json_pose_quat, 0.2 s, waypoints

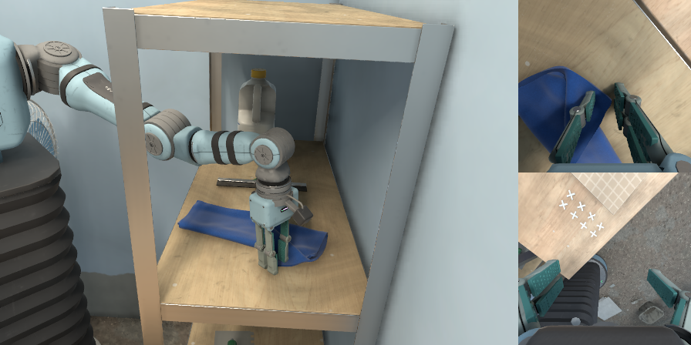R 551 -214 246, 0 0 -100, 0 -100 0, 120. L 537 402 172, 7 5 -100, -2 -100 -5, 29. Camera 944 -50 647, -65 63 -43, 68 73 4
{"right": {"position": [0.551, -0.214, 0.246], "rotation": [0.001, -1.000, 0.000, 0.000], "gripper": 0.120}, "left": {"position": [0.537, 0.402, 0.172], "rotation": [0.024, -0.999, 0.009, -0.036], "gripper": 0.029}}

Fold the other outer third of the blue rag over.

{"right": {"position": [0.553, -0.212, 0.245], "rotation": [0.000, -1.000, 0.000, 0.000]}, "left": {"position": [0.538, 0.409, 0.166], "rotation": [0.022, -0.999, 0.007, -0.034], "gripper": 0.024}}
